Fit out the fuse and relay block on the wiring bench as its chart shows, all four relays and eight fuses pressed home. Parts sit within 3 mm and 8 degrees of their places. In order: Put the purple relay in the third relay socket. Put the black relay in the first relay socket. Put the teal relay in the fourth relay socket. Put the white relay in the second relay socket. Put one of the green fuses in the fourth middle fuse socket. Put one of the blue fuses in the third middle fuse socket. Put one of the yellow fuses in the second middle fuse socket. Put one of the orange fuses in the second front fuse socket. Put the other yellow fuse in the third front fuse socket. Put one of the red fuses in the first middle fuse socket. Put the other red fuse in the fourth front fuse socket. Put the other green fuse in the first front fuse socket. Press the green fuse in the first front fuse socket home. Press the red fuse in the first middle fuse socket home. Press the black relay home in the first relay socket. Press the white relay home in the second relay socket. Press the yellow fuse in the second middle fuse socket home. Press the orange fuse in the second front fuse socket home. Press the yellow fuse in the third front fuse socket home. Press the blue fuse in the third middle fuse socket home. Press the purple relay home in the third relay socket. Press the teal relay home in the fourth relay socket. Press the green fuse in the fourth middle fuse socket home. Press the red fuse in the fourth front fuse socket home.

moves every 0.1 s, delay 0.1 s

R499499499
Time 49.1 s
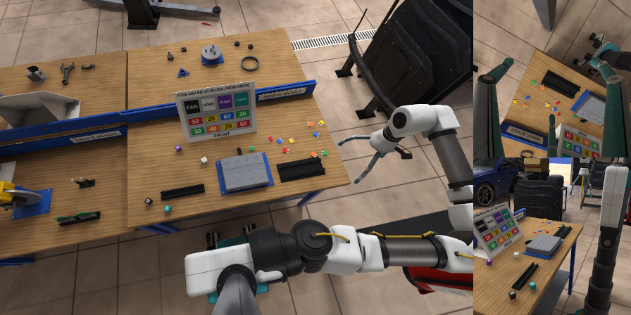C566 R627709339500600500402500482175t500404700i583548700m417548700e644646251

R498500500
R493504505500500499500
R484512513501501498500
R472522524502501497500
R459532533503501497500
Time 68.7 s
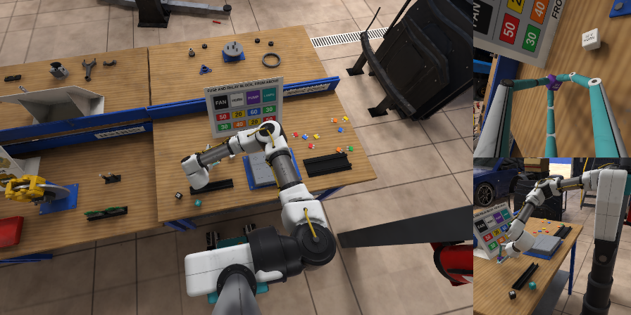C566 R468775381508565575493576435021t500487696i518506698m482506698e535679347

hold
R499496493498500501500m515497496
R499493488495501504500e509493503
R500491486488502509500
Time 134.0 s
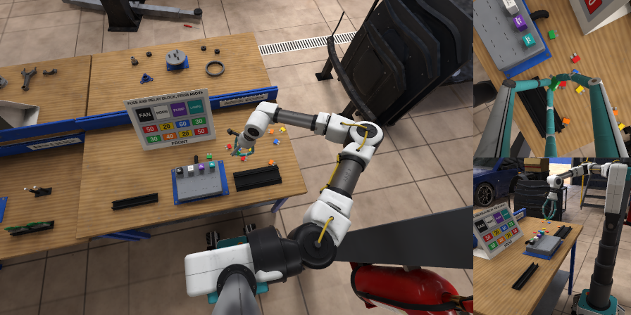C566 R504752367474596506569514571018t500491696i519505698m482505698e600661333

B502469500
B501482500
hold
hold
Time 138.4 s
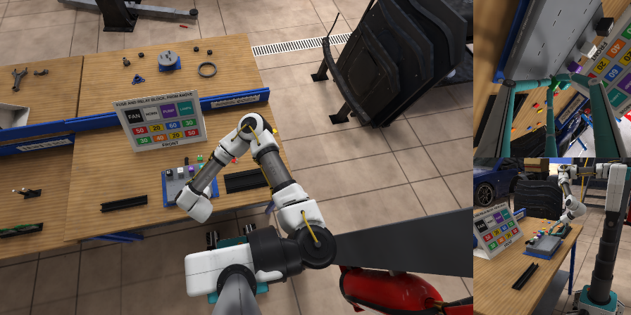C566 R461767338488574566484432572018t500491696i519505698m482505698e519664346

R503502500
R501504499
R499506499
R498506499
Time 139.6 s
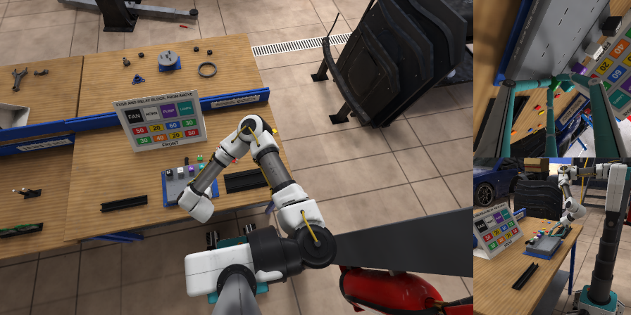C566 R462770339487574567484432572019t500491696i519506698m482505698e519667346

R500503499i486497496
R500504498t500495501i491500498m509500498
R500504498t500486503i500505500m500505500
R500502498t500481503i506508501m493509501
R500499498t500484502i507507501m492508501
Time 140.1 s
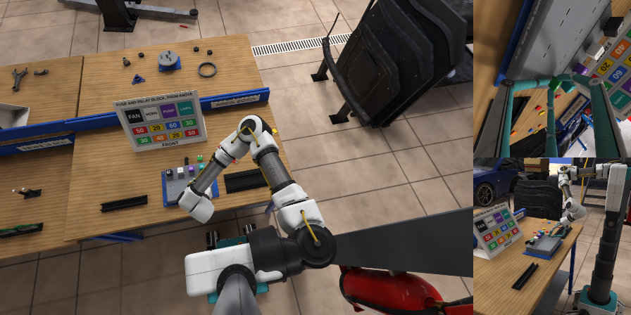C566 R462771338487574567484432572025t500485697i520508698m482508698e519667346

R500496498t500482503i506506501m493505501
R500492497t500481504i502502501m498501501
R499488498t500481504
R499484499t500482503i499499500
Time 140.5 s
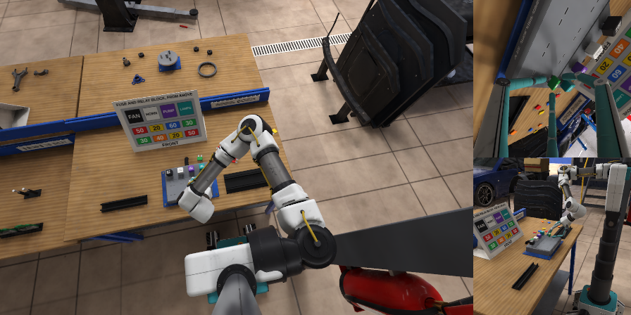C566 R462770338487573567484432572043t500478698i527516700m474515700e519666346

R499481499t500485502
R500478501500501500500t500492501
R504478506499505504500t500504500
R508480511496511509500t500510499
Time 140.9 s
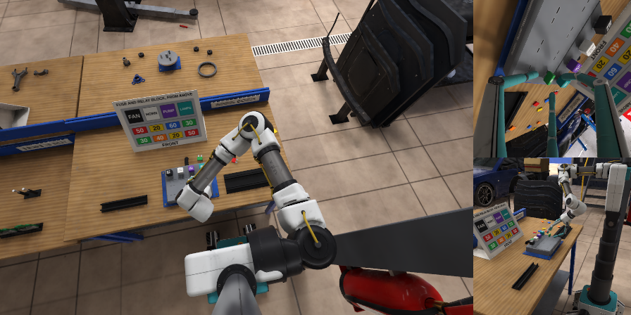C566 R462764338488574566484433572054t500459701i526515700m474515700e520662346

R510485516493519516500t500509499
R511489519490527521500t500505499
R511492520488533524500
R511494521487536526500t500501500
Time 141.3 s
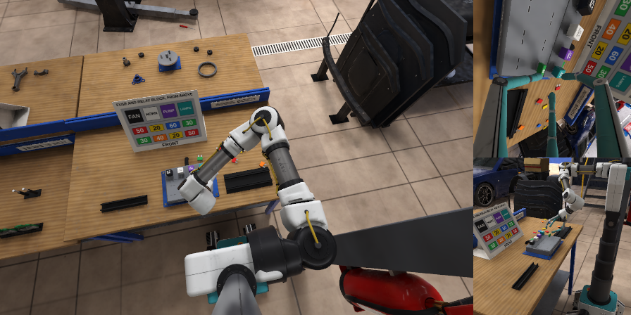C566 R465759343488576563507437577047t500469700i526515700m474515700e531661349

R512494522488538526500
R513495522488539526500
R513496522488540525500
R513497522488540524500
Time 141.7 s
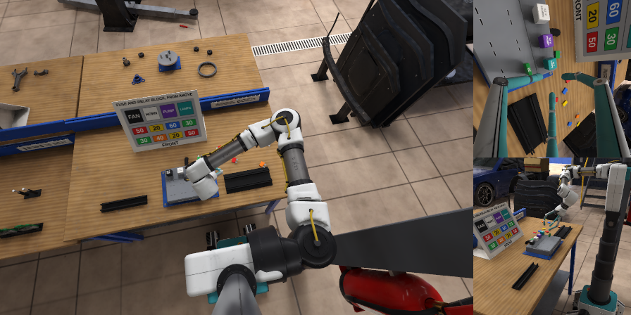C566 R469758349491582556556458571047t500470700i526515700m474515700e548667351

R513498522488541523500
R514499522488542522500
R513500522488542521500
R513500522488543520500
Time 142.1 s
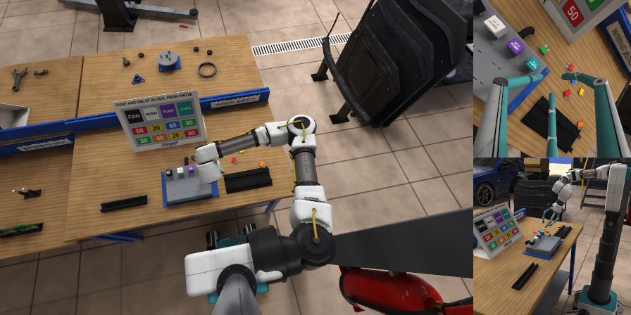C566 R474758356492587548591486540047t500470700i526515700m474515700e562675349

R513501521489543519500
R513502521489544518500
R512502521489544516500
R512502522489545515500
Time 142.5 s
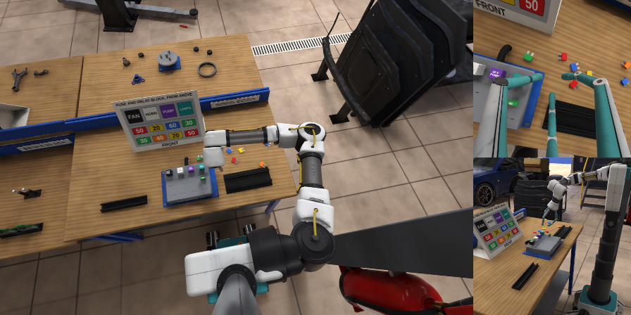C566 R477759362493591540600508498047t500470700i526515700m474515700e570681346

R511503522490545514500
R512504521490545513500
R512505521490546512500
R513506521490546512500
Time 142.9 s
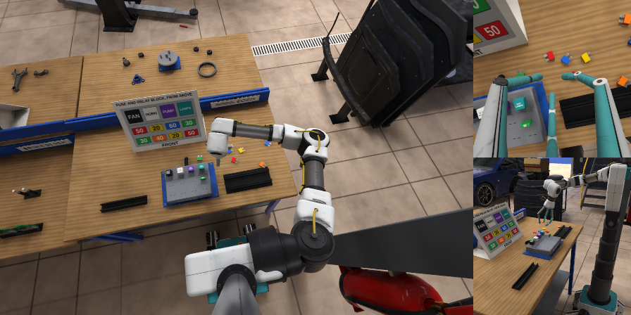C566 R482760370496595530579521443047t500470700i526515700m474515700e574687343

R512506521490547510500
R513507521491547509500
R512509520491547508500
R512510519491547507500
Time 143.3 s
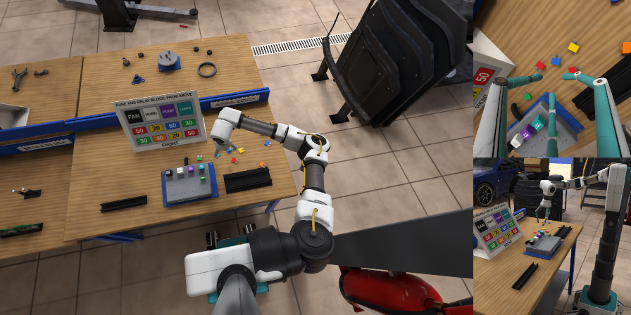C566 R486763376497598520535520409047t500470700i526515700m474515700e575692341

R511512518491547506500
R510513517491548504500
R509515516491548503500
R508515515492547502500
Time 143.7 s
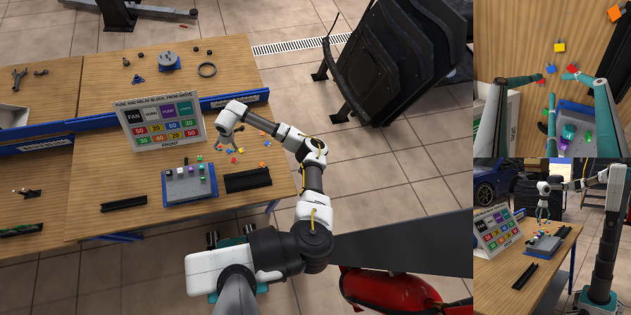C566 R490767382498599510482510402047t500470700i526515700m474515700e574696340

R508516513493543501500
R506518510494537500500
R504518507496527500500
R502517504498517499500
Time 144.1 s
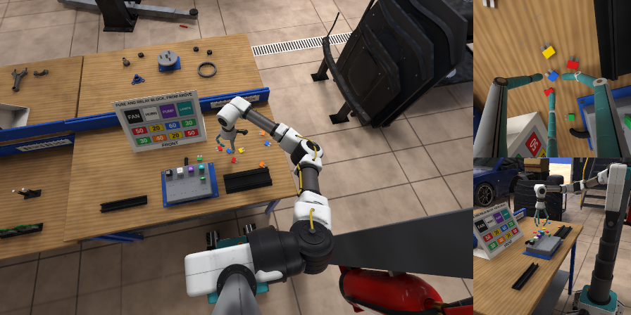C566 R493773386499600502436501423047t500470700i526515700m474515700e570700339

R501512501499509500500
hold
R499501499500501500500
R499499499
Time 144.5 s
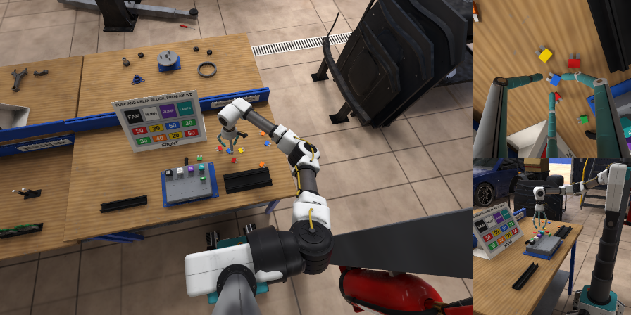C566 R494778387499600499425499434047t500470700i526515700m474515700e569702338

hold
hold
hold
R500503499500497500500
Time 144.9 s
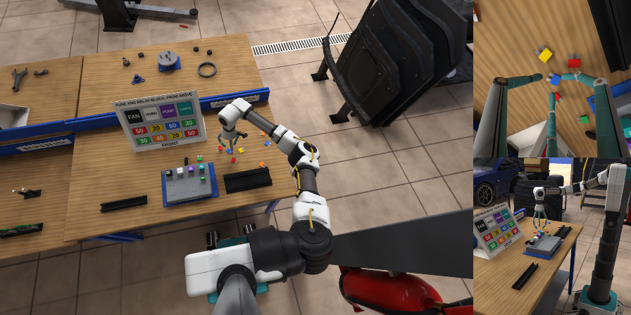C566 R494778387500600499425499434047t500470700i526515700m474515700e569702338

R500508499500495500500
R500515499500494500500
R500517499
R499517499
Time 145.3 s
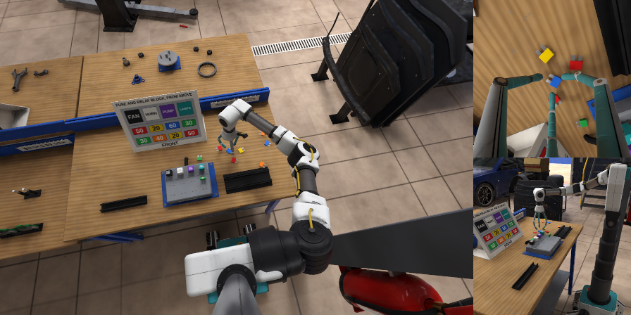C566 R494781388500600499428499430047t500470700i526515700m474515700e568703338

R499513499t500503500i497498500m503498500
R499509499t500509500i492495500m508495500
R500506499t500503500i498499500m502499500
Rt500506499i493496498m508496498
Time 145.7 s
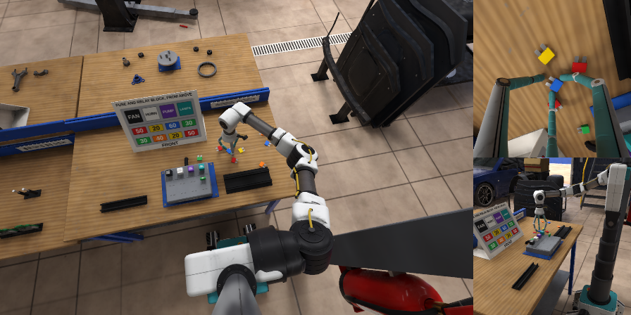C566 R494785388500600499429499429034t500477700i521512700m479512700e568704337

Rt500510497i488493496m513493496
Rt500513496i483490494m517490494
R500501499i484493495
Ri485495496
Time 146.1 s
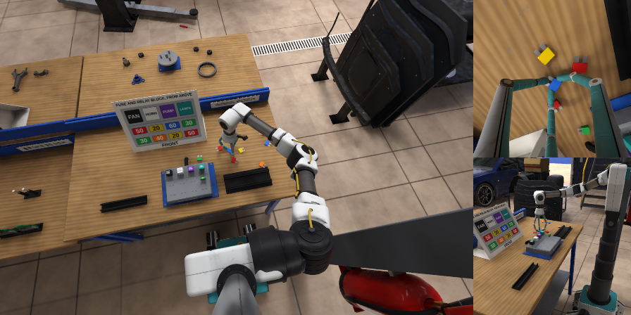C566 R494786388499600499429499429021t500488696i519506698m482506698e568705337

Rm515496496
R500498500
R500495500
R500490500
R499486499
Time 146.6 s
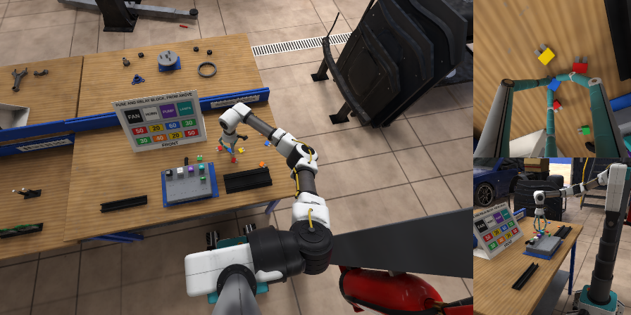C566 R494786388499600499429499429020t500489695i519505698m482505698e568705337

R499488498
R499492498
hold
hold
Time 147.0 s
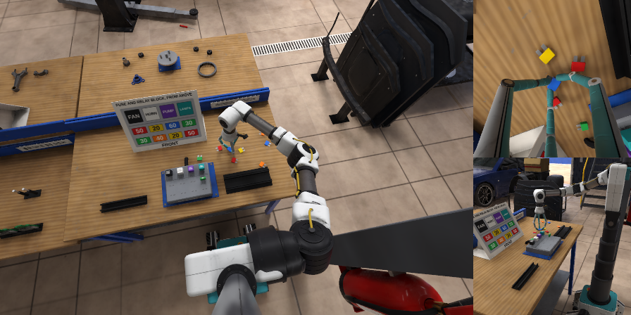C566 R494783388500600499429499430020t500489695i519505698m482505698e568703338

hold
R501499503500502500500
R503500507500505500500
R506500511500512500500
R507501513500518500500
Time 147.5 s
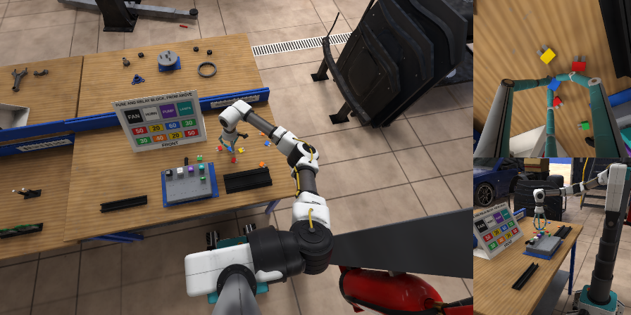C566 R495782389499600499428499431020t500489695i519505698m482505698e568703338

R507501513501521500500
R506503512501521500500
R505505510501515499500
R504506507500509499500
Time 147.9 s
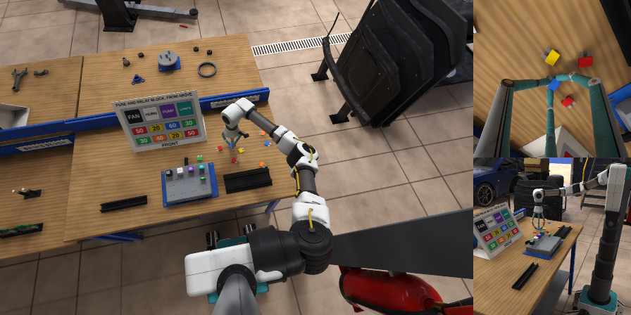C566 R497783393499600499415499448020t500489695i519505698m482505698e568703338

R502506504500504500500
R500504501i489498497m511498497
Ri496499499m504499499
R499498498t500499500i501500500m499500500
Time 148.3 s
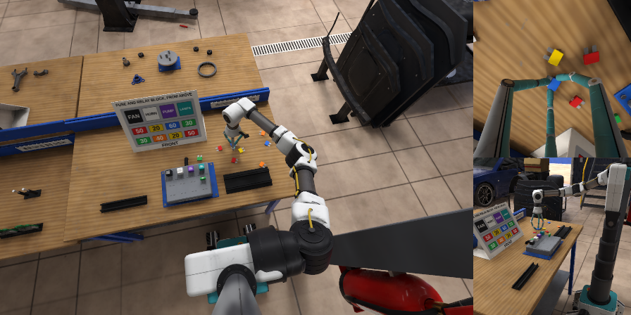C566 R498785396499600499411499455020t500489695i519505698m482505698e567704338

R499496498t500498500i501501500m499501500
R500495499t500498500i501501500m499501500
R500491499t500497500i502502500m498502500
R499486499501500498500t500493501i504504500m496504500
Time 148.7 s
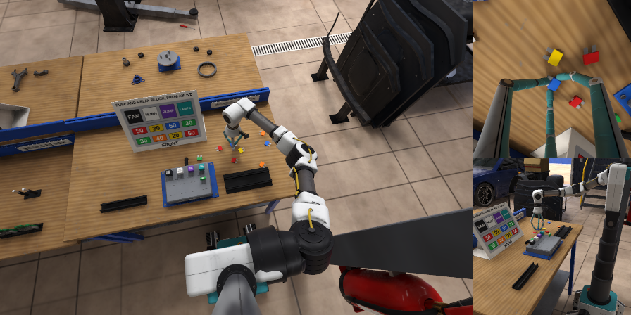C566 R498785395499600499411499455024t500487695i521506698m480506698e567704338

R496482497503500493500t500488503i504506501m495506501
R493481496507500486500t500489503i503506501m497505501
R488483494511500476500t500492502m498504501
R485487492515500468500i501502500
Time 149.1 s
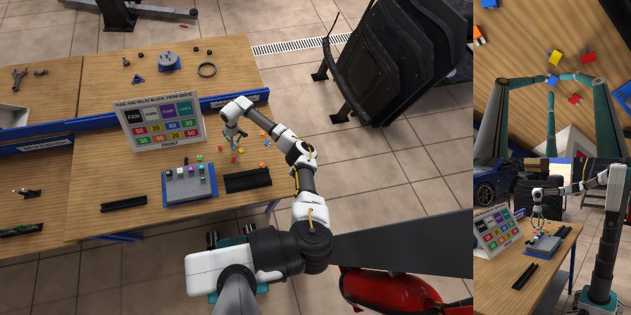C566 R498781395505600502411506455041t500475698i525512699m475512699e565701339

R481491490519500463500e430476512
R481494489520500460500i500501500m500501500e417472508
R482497490520500462500t500499500e411473501
R485499491518500466500e414481493
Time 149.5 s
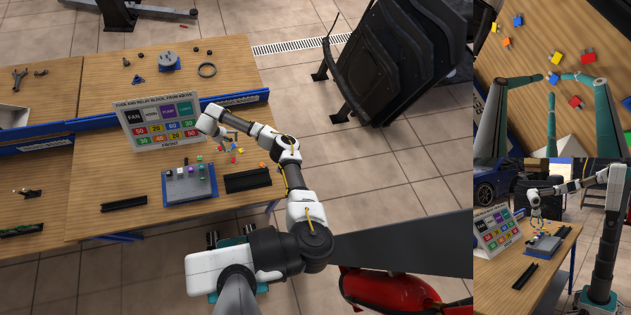C566 R496778394542589520421546460045t500472699i526514699m474514700e545695343

R488502494513500476500e433491488
R492504496508500485500e453497488
R496504497
R498502498502500498500
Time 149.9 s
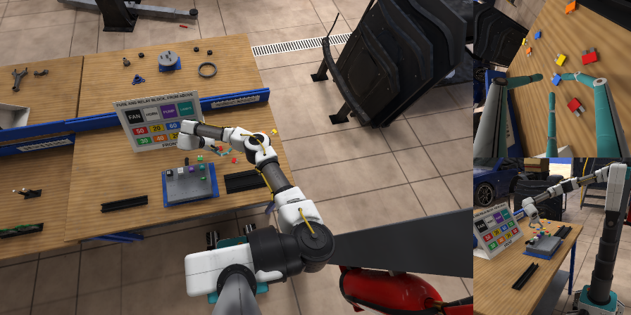C566 R495777393567567533441575470046t500471699i525514699m475514700e523690341

hold
hold
R499499498500500500500
hold
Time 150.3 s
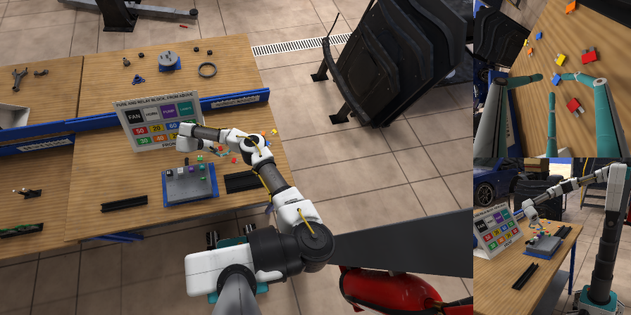C566 R494778393568565534442576471046t500471699i525514699m475514700e520690340

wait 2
R507503502500499500500e504498502
R515508506500498500500e508497504
R519513508
R516515506
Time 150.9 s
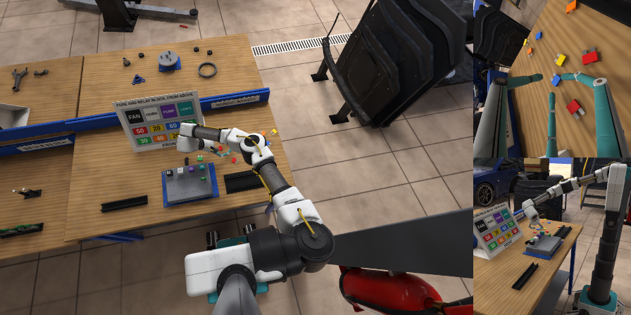C566 R496779394568565534442576471046t500471699i525514699m475514700e521690341

R510514503
R505512501t500502500i498499500m503499500
R501508500t500507500i493496500m508496500
R500505499t500511500i490494500m510494500
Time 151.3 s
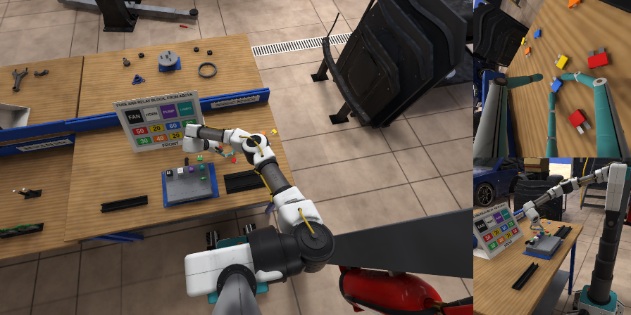C566 R500784395568565535442576470045t500471699i525514699m475514700e523692340

R500504499t500501500i497500499m503499499
Rt500503499i493498498m508497498
R500502499t500507497i487496496m513495495
Rt500510497i485495496m515494495
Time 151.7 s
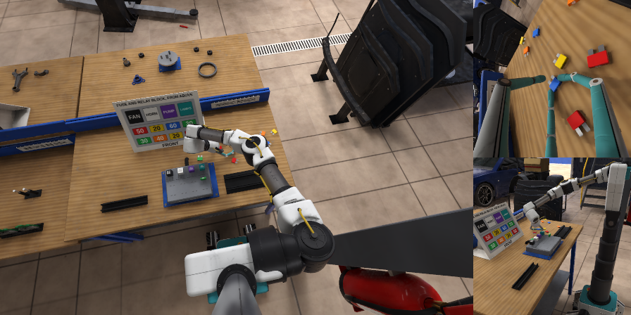C566 R500785396568565535443576470030t500478699i520508698m481508699e522692340

R499501499
Ri486497496m514497496
R499496498
R499492498
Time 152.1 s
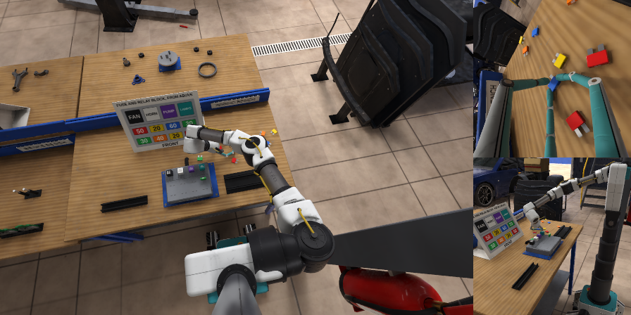C566 R500786396568565535443576470021t500488696i519505698m482505698e522693340

R499484498
R499478498
R500473498
R500471499
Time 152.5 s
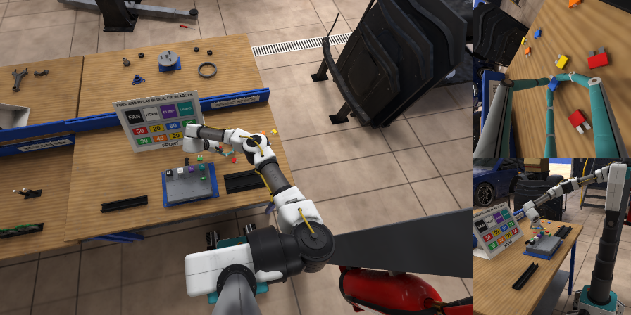C566 R500783395567565535442576470021t500488696i519505698m482505698e524691341

R499478499
hold
hold
R499498498
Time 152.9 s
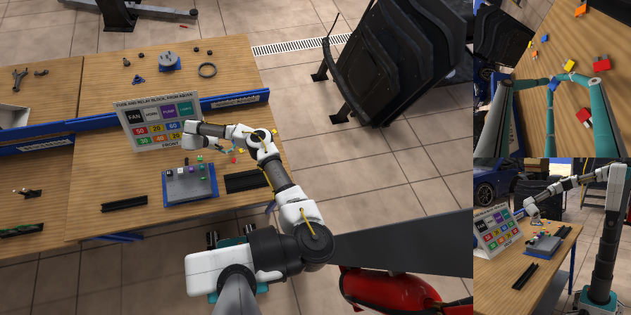C566 R500776395567565535442576470021t500488696i519505698m482505698e526686343

hold
hold
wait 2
R498490497497496499500
R497482495493492498500
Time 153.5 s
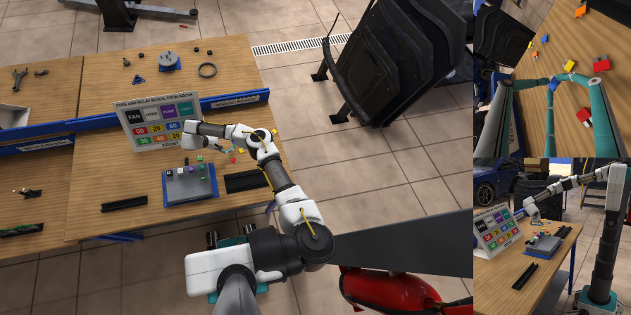C566 R500775395568565535443576470021t500488696i519505698m482505698e526686343

R494475493487484496500
R492475489481477495500
R490477485477470493500
R488479481474465491500
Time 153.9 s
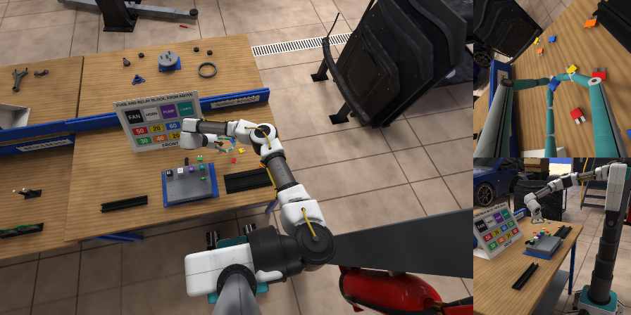C566 R498768393563568537453572448021t500488696i519505698m482505698e529681346

R486481477474463490500
R484482475474461489500
R482484474475461488500
R482486474476460488500
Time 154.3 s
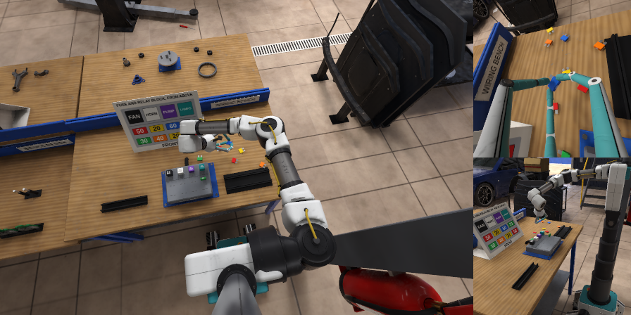C566 R493763387555572541485558420021t500488696i519505698m482505698e534674348

R481487474478459487500
R481488474479459487500
R480489473481458486500
R480491473482458486500
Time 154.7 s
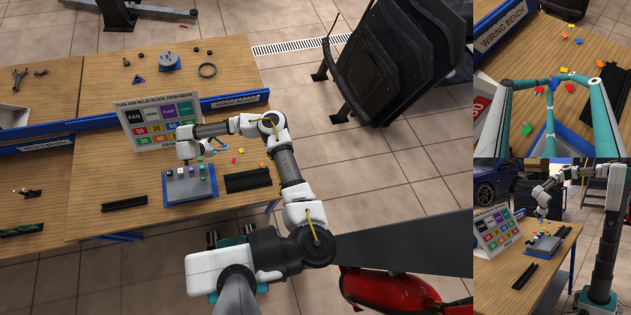C566 R486759379544577546538531413021t500488696i519505698m482505698e535667349

R480493472483457485500
R481494472484457485500
R481495471486457484500
R481495472487457484500
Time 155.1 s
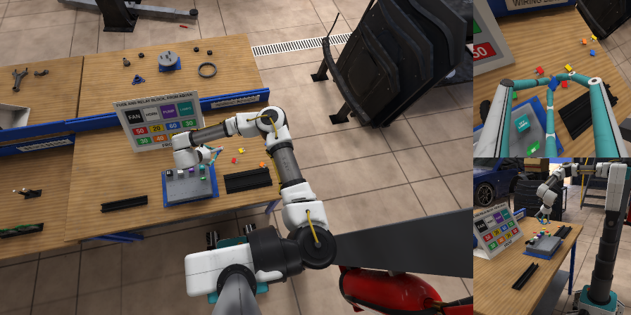C566 R479757370533580550579506438021t500488696i519505698m482505698e534661349

R481497472489456483500
R480498473490456483500
R480499472492456483500
R480498473494456482500
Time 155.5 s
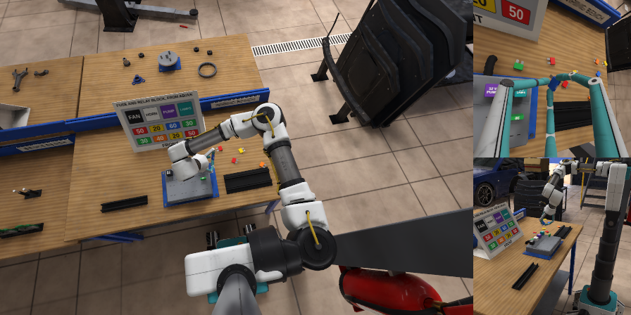C566 R472757362522581555597484485021t500488696i519505698m482505698e530656349

R479499473495456482500
R480501473496456481500
R479502472498456480500
R480503472499456480500e473482489
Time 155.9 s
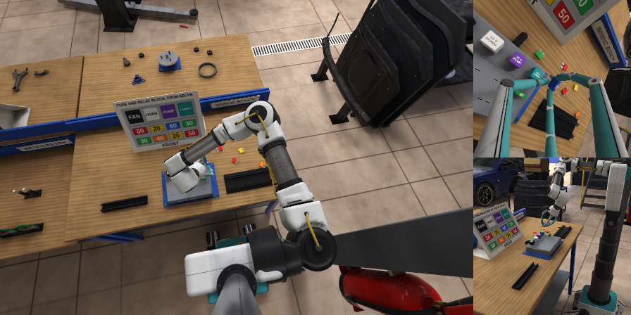C566 R465756355512580558590466528021t500488696i519505698m482505698e524651347

R480503472501456480500e472482488
R481504473502457479500
R481506473504457479500e475495489
R482508474505458479500e480505492
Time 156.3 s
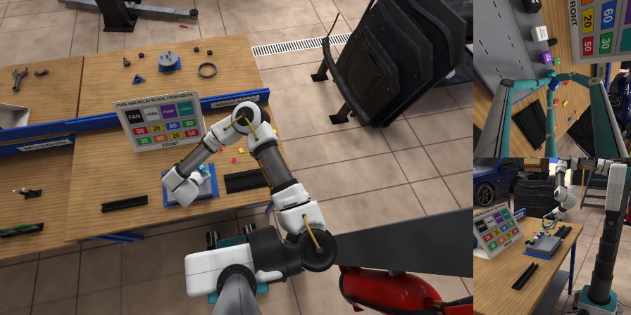C566 R457758345499578562550447568021t500488696i519505698m482505698e515645343

R483510475506460479500e487516496
R485511478507463481500e491522498
R487515481506471485500e493528499
R490518485505479489500e496531501
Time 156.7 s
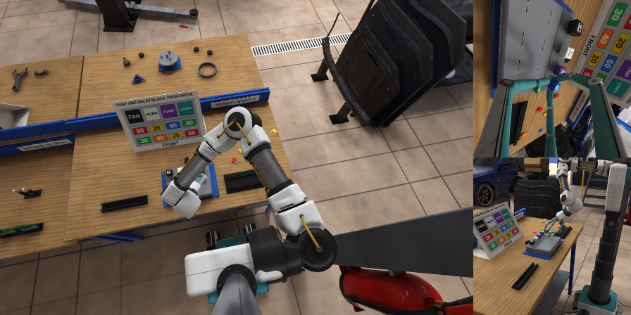C566 R452760339489576564508436577021t500488696i519505698m482505698e509648341

R493518489e500530502
R496515494502495497500e503527502
R498510497
R500506499
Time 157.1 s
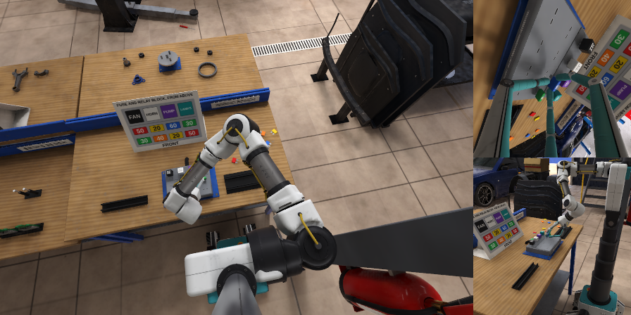C566 R449766335485575565487434574021t500488696i519505698m482505698e508658341

R500504499
hold
hold
hold
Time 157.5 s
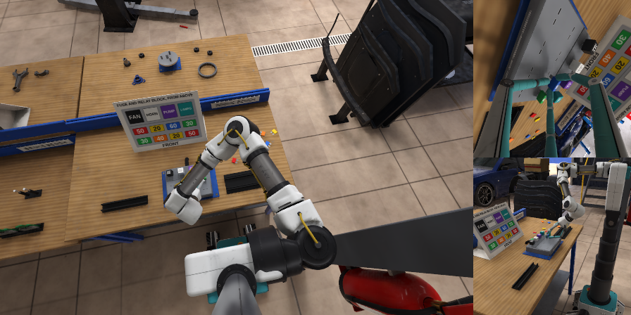C566 R449769335485574565487433573021t500488696i519505698m482505698e508662341

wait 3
R498501500
R498503501
R498505501
R498505500
R499506499
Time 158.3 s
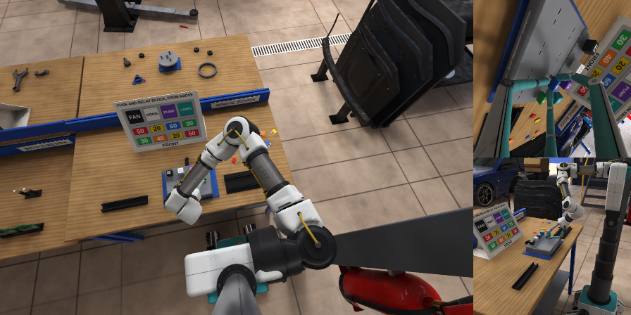C566 R449770336485574565487433573021t500488696i519505698m482505698e508662341

R499505499
R499504499
R499503499
hold
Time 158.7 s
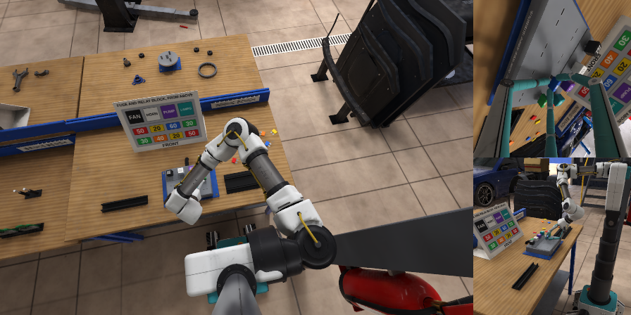C566 R449772336485574565487433573021t500488696i519505698m482505698e508663341

hold
hold
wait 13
R499501498
R499503498
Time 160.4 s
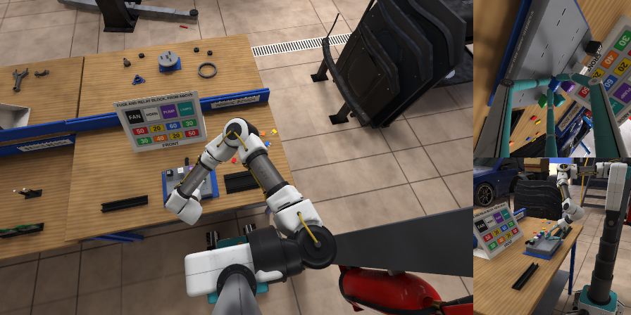C566 R448772336485574565487433573021t500488696i519505698m482505698e507664341

R499504497t500496501i491501498m509500498
R500504497t500488502i500506500m500505500
R499502497t500484503i507508501m493508501
R499499497t500484503i507507501m493507501
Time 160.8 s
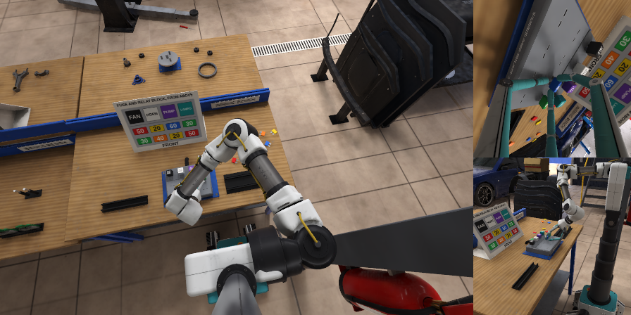C566 R448773336485574565487433573025t500485696i519509698m481508698e507665341

R499495497t500482504i506505501m494505501
R500492497t500480505i502501501
R500488499t500480504m499500500
R500485500t500482503
